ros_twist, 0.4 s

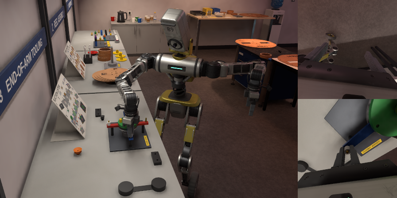R 582 -112 102, 0 -1 -100, -100 -3 0, 16. L 199 470 187, 0 0 -100, 99 15 0, 110. Base. Camera 1658 371 877, -85 -30 -43, -35 94 2

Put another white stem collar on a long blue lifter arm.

right_twist: {linear: {x: 0.000, y: 0.000, z: -0.012}, angular: {x: 0.00, y: 0.00, z: 0.00}}
right_gripper: {position: 0.000}
left_twist: {linear: {x: 0.000, y: 0.000, z: 0.000}, angular: {x: 0.00, y: 0.00, z: 0.00}}
left_gripper: {position: 0.110}
cmd_vel: {linear: {x: 0.000, y: 0.000}, angular: {z: 0.000}}
